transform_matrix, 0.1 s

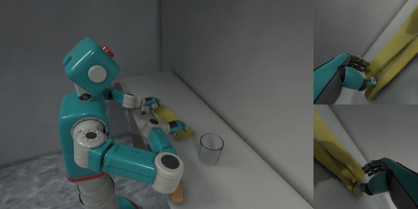R 401 -28 26, 48 8 -88, 86 15 48, 27, tips 10 13 82, 14 49 83, 2 49 83, -8 49 80, -19 51 72. L 367 170 26, 48 8 -87, -86 -15 -49, 26, tips 10 -13 82, 14 -49 83, 3 -49 83, -9 -49 80, -18 -50 72. Camera 136 -535 546, 26 79 -56, 94 -33 -3
right matrix: -0.168 0.863 0.477 0.401 0.986 0.148 0.079 -0.028 -0.002 0.484 -0.875 0.026; gripper: 0.027; thumb: 0.010 0.013 0.082; index: 0.014 0.049 0.083; middle: 0.002 0.049 0.083; ring: -0.008 0.049 0.080; little: -0.019 0.051 0.072
left matrix: 0.170 -0.859 0.484 0.367 -0.985 -0.149 0.082 0.170 0.002 -0.491 -0.871 0.026; gripper: 0.026; thumb: 0.010 -0.013 0.082; index: 0.014 -0.049 0.083; middle: 0.003 -0.049 0.083; ring: -0.009 -0.049 0.080; little: -0.018 -0.050 0.072

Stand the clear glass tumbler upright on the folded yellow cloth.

right matrix: -0.169 0.904 0.393 0.400 0.986 0.155 0.066 -0.028 -0.002 0.398 -0.917 0.025; thumb: 0.010 0.012 0.082
left matrix: 0.170 -0.901 0.400 0.366 -0.985 -0.156 0.068 0.170 0.001 -0.406 -0.914 0.025; index: 0.014 -0.048 0.083
